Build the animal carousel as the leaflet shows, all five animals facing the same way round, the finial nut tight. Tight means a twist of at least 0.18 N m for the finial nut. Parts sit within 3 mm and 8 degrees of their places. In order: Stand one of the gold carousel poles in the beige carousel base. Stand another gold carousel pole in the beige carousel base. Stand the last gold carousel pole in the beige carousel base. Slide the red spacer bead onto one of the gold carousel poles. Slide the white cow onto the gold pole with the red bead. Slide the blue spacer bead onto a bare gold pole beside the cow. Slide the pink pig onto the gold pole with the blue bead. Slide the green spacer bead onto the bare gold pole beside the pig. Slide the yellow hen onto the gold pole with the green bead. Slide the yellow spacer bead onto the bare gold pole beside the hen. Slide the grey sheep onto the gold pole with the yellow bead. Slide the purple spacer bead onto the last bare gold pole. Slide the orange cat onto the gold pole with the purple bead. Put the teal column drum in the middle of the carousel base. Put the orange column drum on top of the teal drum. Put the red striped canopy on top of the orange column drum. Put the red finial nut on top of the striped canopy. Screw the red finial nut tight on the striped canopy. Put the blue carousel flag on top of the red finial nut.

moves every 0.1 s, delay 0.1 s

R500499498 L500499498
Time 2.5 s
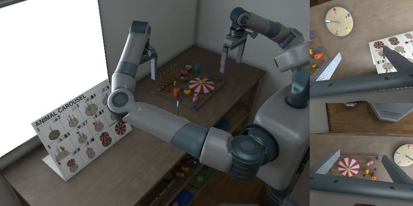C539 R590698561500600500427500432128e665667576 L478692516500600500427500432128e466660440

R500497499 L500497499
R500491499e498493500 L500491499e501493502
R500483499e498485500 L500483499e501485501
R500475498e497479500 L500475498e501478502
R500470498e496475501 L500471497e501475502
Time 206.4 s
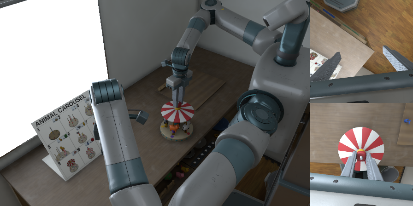C539 R520722516500600500585500553028e563634587 L464670382500600500506500400128e496636311

R502500500500567500500
R502500499500549500500
R502500499500526500500
hold
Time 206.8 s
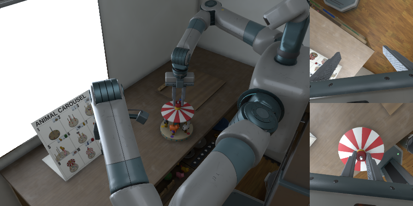C539 R521722516500600500600500491028e563635587 L464670382500600500506500400128e496635311

hold
hold
R501499500500500500500
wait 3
R501499500500500500516
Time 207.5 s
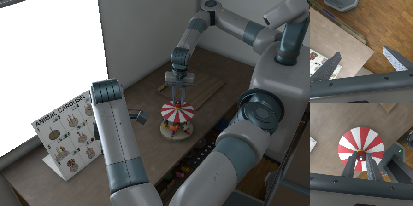C539 R521722516500600501599500489028e563635587 L464670382500600500506500400128e496635310

hold
hold
R502499500499486500500
R502500500499466500500
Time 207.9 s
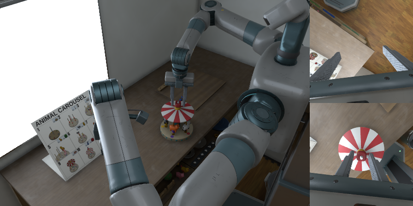C539 R520722516500600500600500493044e563635587 L464670382500600500506500400128e496635310

R502500500500448500500e500497501
R501500500500439500500
R501499500500434500500
R501499500500432500500e499496499
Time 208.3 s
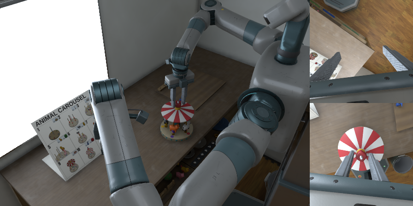C539 R521723516501600500580499560044e562635587 L464670382500600500506500400128e496635310

R501499500500432501500
R502499500500432501500e499495498
R502499500500432500500
R502499500500431500500e499495499
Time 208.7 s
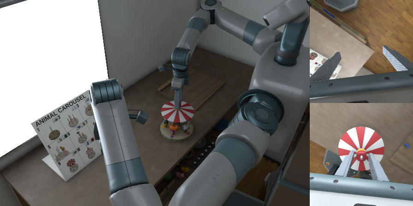C539 R521722516500600501508500600044e562633586 L464670382500600500506500400128e496636311

R501499500500431500500
R501499500500431500500
R501500500500432500500e499498499
R501500500500432500500
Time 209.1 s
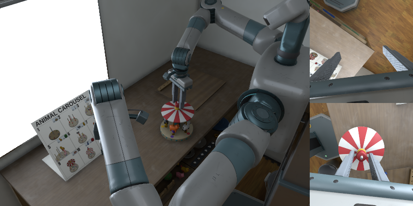C539 R521722516500600500429499571044e562632586 L464670382500600500506500400128e496635311

R502499501500432500500e499495498
R502499501500432499500
R502499501500432499500
R501499500500431500500e498496498
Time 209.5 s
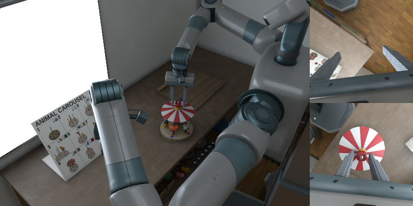C539 R521722516500600500400500494044e562630586 L464670382500600500506500400128e496636311

R501499500500431500500
R501499500500431500500
R501499501500432500500e500497500
R501499501500432500500
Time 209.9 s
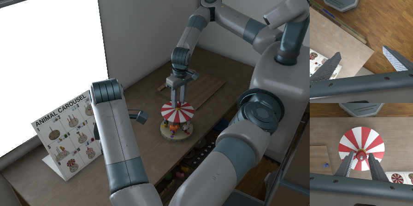C539 R521722516500600500440500420044e562629586 L464670382500600500506500400128e496635310

R501499501500441500500
R502499500500462500500
R502499500500483500475
hold
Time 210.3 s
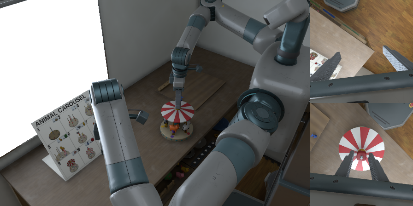C539 R521722516500600500490500400041e562629586 L464670382500600500506500400128e496635310

hold
hold
R501499500500510500500e498498498
R501500500500531500500
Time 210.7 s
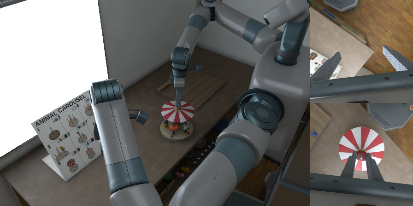C539 R521722516500600500488500401028e562628586 L464670382500600500506500400128e496635310

R501500501500552500500
R501500500500564500500e500503501
R501500500500568500500
R501500500500569500500
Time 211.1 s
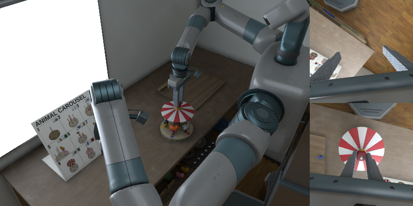C539 R521722516500600500426500433028e562629586 L464670382500600500506500400128e496635311

R501500500500569500500e500504501
R501500500500568500500
R501501500500568500500e500503501
R502501500500568500500
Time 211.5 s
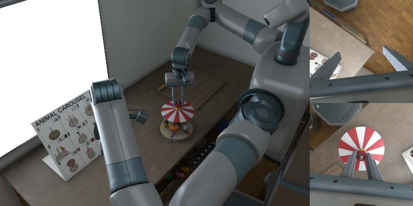C539 R521722516500600500401500512028e562630586 L464670382500600500506500400128e496635311

R502501500500569500500
R502501500500569500500e500504501
R502501500500569500500
R502501500500568500500
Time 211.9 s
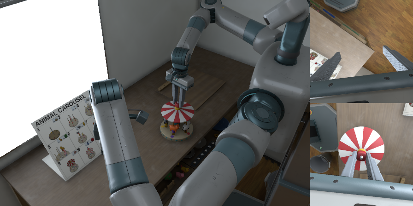C539 R520722516500600500444500583028e562632586 L464670382500600500506500400128e496635310

R502501500500568500500e499505499
R502501500500568500500
R502501500500569500500
R502501500500569500500e501505502
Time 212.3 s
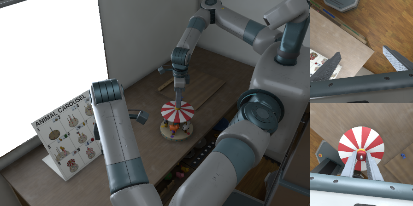C539 R520722516500600500526500597028e562633587 L464670382500600500506500400128e496636311

R502501500500569500500
R502501500500568500500
R502501500500568500500e501506502
R502501500500568500500
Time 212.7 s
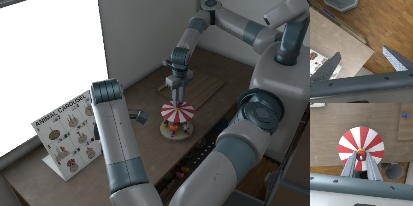C539 R520722516500600500590500544028e563635587 L464670382500600500506500400128e496635310

R502501500500560500500
R502501500500538500500e500504500
hold
R502500500500504500500
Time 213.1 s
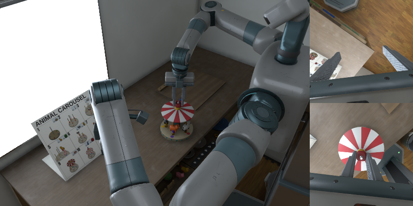C539 R520722516500600500600500491028e563636587 L464671382500600500506500400128e496635310

hold
hold
R502500500500500500516
hold
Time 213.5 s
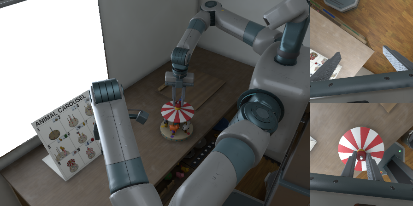C539 R521723516500600500599500490044e563636587 L464670382500600500506500400128e496635311

R501500500
hold
R501500500500491501500
R501499500500469501500
R502499500500448500500e498496498
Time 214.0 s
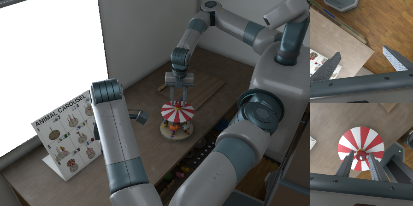C539 R521723516500600500600500496044e563636587 L464670382500600500506500400128e496635311

R501499500500436500500
R501499500500432500500e498494498
R501499500500431500500
R502499501500431500500
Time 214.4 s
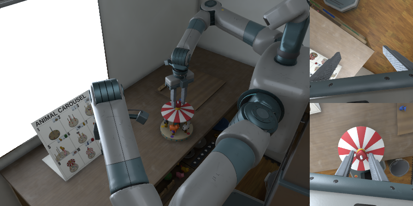C539 R521723516500600500573500568044e562634587 L464670382500600500506500400128e496636311

R502499501500432500500e500496500
R501499501500432500500
R501499500500432500500e498494498
R501500500500431500500
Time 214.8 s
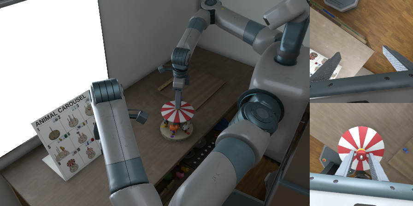C539 R521723516500600500497500600044e562633586 L464670382500600500506500400128e496635311

R501500500500431500500
R501500501500432500500e500496500
R502499501500432500500
R502499501500432500500
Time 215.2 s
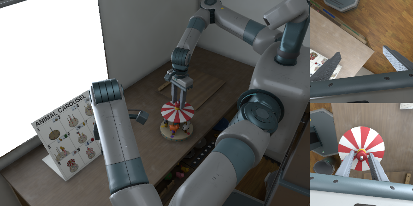C539 R521723516500600501422499563044e562631586 L464670382500600500506500400128e496635311

R502499500500431500500e500496500
R501499500500432500500
R501499500500432500500
R501500500500432499500e498497499
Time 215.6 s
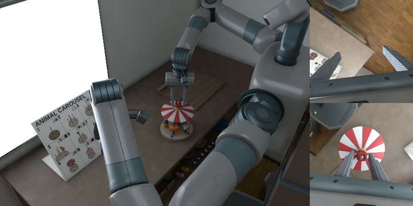C539 R521723516499600500402500483044e562630586 L464670382500600500506500400128e496635311

R501500500500431499500
R501499500500431500500
R501500500500432500500e498496498
R501499500500441500500
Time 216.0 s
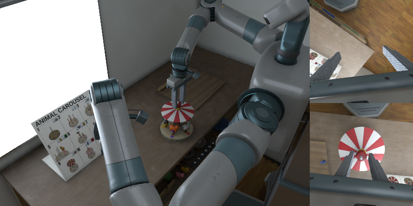C539 R521723516500600500449500414044e562629586 L464670382500600500506500400128e496635310

R501499500500462500500
R501499500500483500475
hold
hold
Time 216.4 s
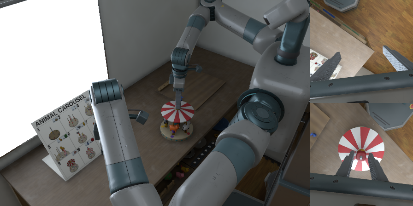C539 R521723516500600500491500400028e561628585 L464670382500600500506500400128e496635310

hold
R501500500500510500500
R501500500500531500500
R501500500500552500500e499502499
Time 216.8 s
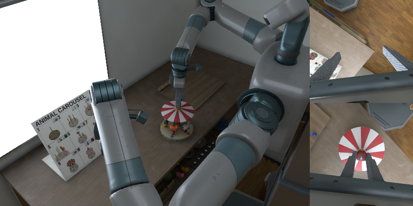C539 R521723516500600500484500401028e561629585 L464670382500600500506500400128e496635310

R501500500500564500500
R501500500500568500500
R501500500500568500500
R501499500500568500500e500503501
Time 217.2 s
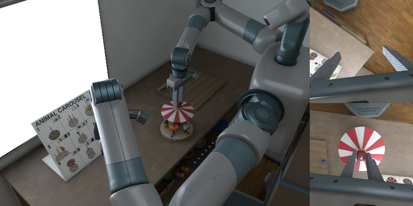C539 R521723516500600500419500441028e562630586 L464670382500600500506500400128e496636311

R501499500500568500500
R501499500500569500500
R501499500500569500500e500503500
R501499500500569500500
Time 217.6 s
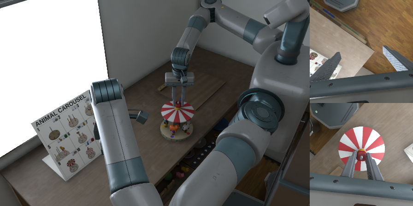C539 R521723516500600500403500523028e562631586 L464670382500600500506500400128e496635310

R501499500500568500500
R501499500500568500500e499504499
R501499500500569500500
R501500500500569500500
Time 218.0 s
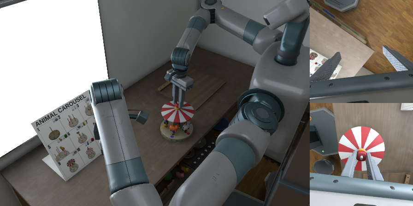C539 R521723516500600500453500588028e562632586 L464670382500600500506500400128e496635311

R501500500500569500500e499504499
R501500500500568500500
R501500500500568500500
R501500500500568500500e499505499
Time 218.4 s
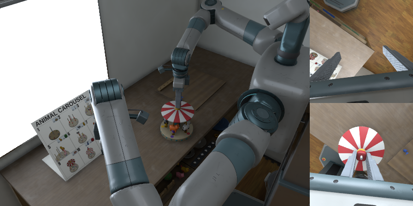C539 R521723516500600500536500593028e563634587 L464670382500600500506500400128e496636311

R501500500500569500500
R501500500500569500500
R501499500500569500500e499506499
R501499500500560500500
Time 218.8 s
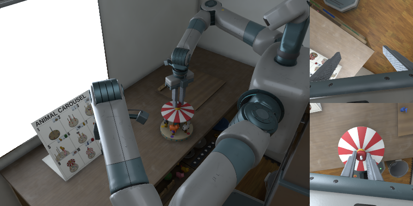C539 R520723516500600500594500533028e563636587 L464670382500600500506500400128e496636311

R501499500500538500500
hold
hold
hold
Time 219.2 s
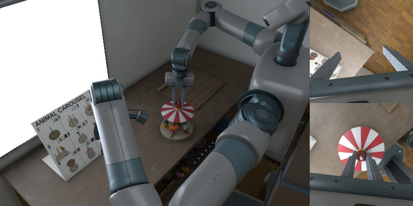C539 R520723516500600500600500490028e563637587 L464670382500600500506500400128e496636311

R501499500500500500516
hold
hold
hold
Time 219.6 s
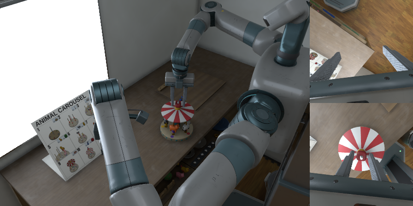C539 R520723516500600500599500490044e563637587 L464670382500600500506500400128e496636311

R502500501500498500500
R502500501500481500500
R501500500500458500500e499496500
R501499500500440500500
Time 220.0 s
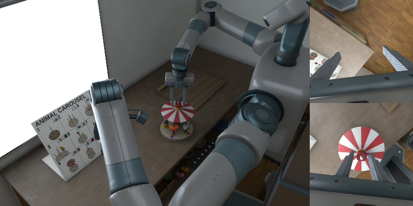C539 R520723516500600500600500503044e563636587 L464670382500600500506500400128e496636311

R501499500500433500500
R502499501500432500500e499495499
R502499501500432500500
R502499501500432501500e499493498
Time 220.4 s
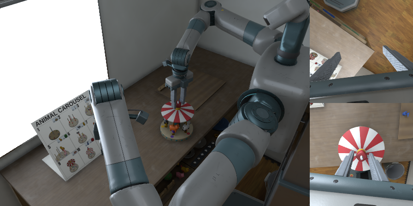C539 R520723516500600500566500575044e562634587 L464670382500600500506500400128e496635310

R502500500500431500500
R501500500500431500500
R501499500500431500500e498496498
R501499500500432500500
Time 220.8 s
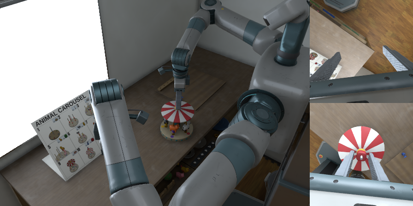C539 R521723516500600500486500599044e562633586 L464670382500600500506500400128e496636311

R501499500500432500500
R502499500499432500500e499496498
R501499500499432500500
R501499500500432500500
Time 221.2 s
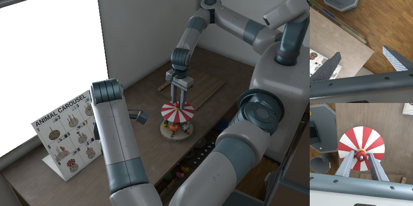C539 R521723516500600500416500554044e562631586 L464670382500600500506500400128e496635311

R501500500500432500500e498496498
R502500500500431500500
R501499501500431500500
R502498501500431500500e500497500
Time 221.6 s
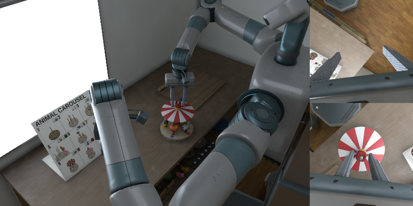C539 R521723516500600500404500472044e562630586 L464670382500600500506500400128e496636311

R501498501500432500500
R502499500500432500500e498495498
R502500500500433500500
R501499500500451500500
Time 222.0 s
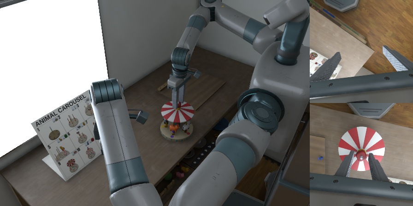C539 R521723516500600500458500409044e561628585 L464670382500600500506500400128e496635310

R501499500500474500475
hold
hold
hold
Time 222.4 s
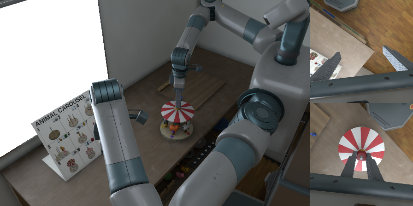C539 R521723516500600500490500400028e561628585 L464670382500600500506500400128e496635310

R501499500500502500500
R502500500500518500500
R502500500500540500500e499501499
R502500500500557500500
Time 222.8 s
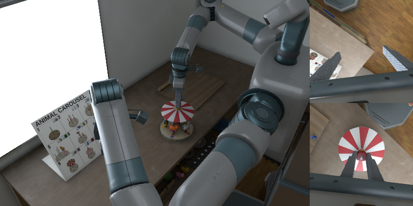C539 R521723516500600500470500405028e561629586 L464670382500600500506500400128e496635310

R501500500500564500500
R501500500500565500500e500504501
R501500500500565500500
R501500500500566500500
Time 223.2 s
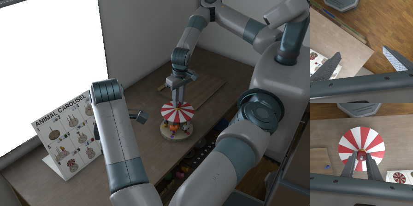C539 R521723516500600500411500455028e562630586 L464670382500600500506500400128e496635310

R502500500500566500500e499504499
R502500500500566500500
R502500500500565500500
R502500500500565500500e500504501
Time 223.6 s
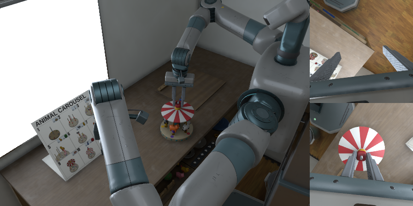C539 R521723516500600500406500535028e562631586 L464670382500600500506500400128e496635311

R502500500500565500500
R502500500500565500500
R502500500500565500500e499504499
R502500500500558500500
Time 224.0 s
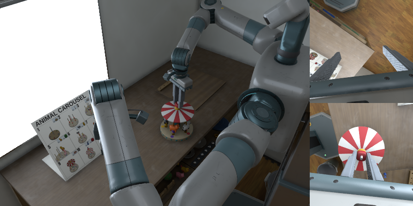C539 R521723516500600500461500592028e562633586 L464670382500600500506500400128e496635310

R502501500500548500500
R502501500500540500500
R502501501500536500500
R502501501500526500500
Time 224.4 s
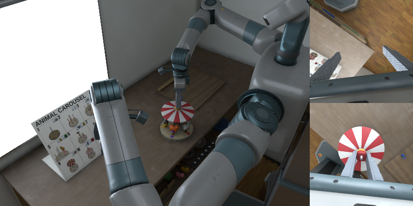C539 R521723516500600500515500599028e562634587 L464670382500600500506500400128e496635311

R502501501500514500500
hold
R502501501500502500500
hold
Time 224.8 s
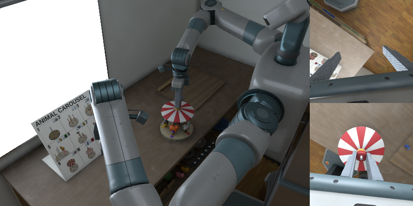C539 R521723516500600500527500596028e562634587 L464670382500600500506500400128e496635311

hold
R501499500500500500500
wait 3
R501499500500500500516
hold
hold
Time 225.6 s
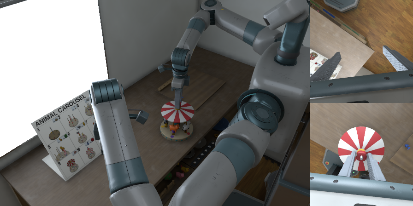C539 R520723516500600500527500596044e562634587 L464670382500600500506500400128e496635311

R502500501
hold
R502493501
R501483502
R502471511500503501500
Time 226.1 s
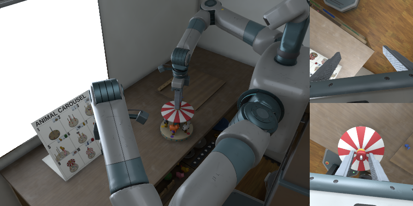C539 R521722516500600500527500596044e563633587 L464670382500600500506500400128e496635311

R505463524500506502500
R509473542501510504500
R512495557502513505503e552499527
R513519566502516505500e556511527
